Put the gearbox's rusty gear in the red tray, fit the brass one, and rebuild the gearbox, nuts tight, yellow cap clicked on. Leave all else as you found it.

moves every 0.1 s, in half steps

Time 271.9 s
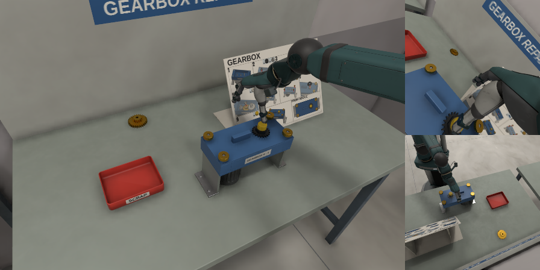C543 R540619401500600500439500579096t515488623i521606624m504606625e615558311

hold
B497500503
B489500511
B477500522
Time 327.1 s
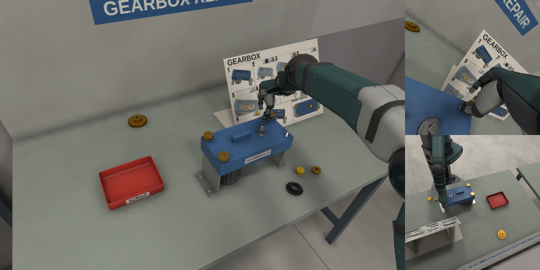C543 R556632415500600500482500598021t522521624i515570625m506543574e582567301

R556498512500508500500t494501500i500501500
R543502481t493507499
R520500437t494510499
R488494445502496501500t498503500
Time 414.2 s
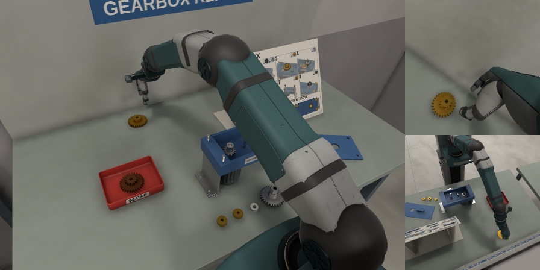C543 R451647451490599496458499591029t515516624i515577625m506544574e514563360

R465576485498502506500
R482558491
R495530496
R498510499500500500500
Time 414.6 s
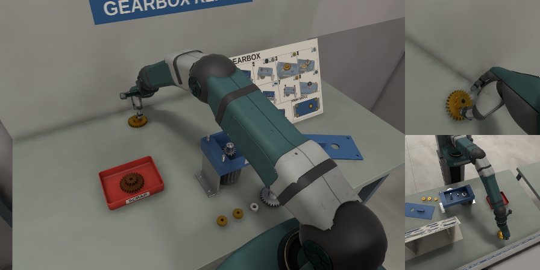C543 R444662448487599495459500591029t515516624i515577625m506544574e511571361

hold
hold
R500506496
R498514490
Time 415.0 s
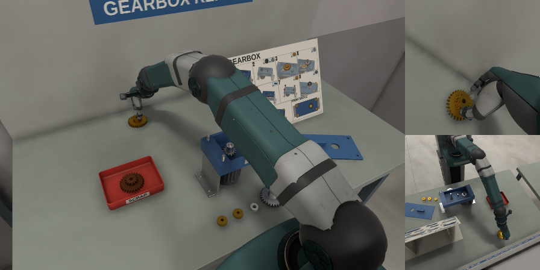C543 R444663448488599494459500591029t515516624i515577625m506544574e511571361

R497522492
R499524497500500500500
R501518498
R501510498
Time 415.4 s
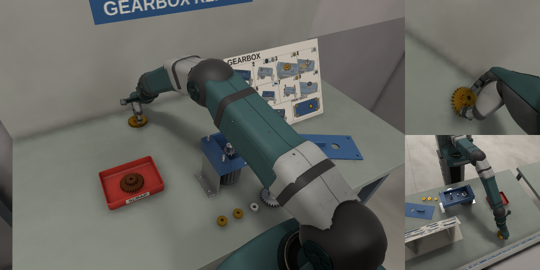C543 R444667447487599494459500591029t515516624i515577625m506544574e510573361

hold
hold
R499500502t500506500i500495500
hold
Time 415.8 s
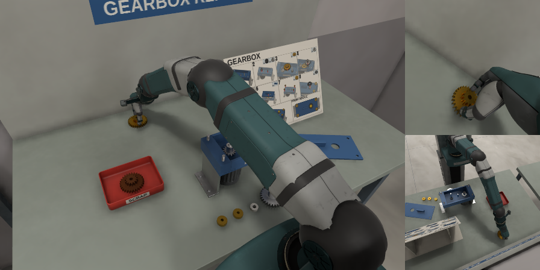C543 R444668446487599494459500591028t515517624i515576625m506544574e510574361

Ri500495500
Rt500504500i500495500
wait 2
Rt501509498i501490498m500500498
Rt501516496i502484496m500500497
Rt502518495i503482495m500500497
